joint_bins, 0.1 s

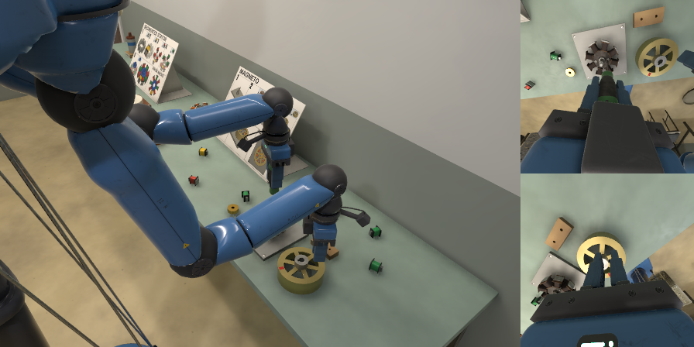R joints 21 11 94 0 -105 -149, 473 -363 112, 0 0 -100, -79 -62 0, 16. L joints -40 44 57 0 -102 5, 538 -170 210, 0 0 -100, -57 -82 0, 30. Torso joints 795. Base. Camera -134 -668 836, 63 51 -59, 64 -77 1

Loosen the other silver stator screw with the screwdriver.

128 128 128 128 128 128 43 128 128 127 128 129 89 1 128 128 128 128
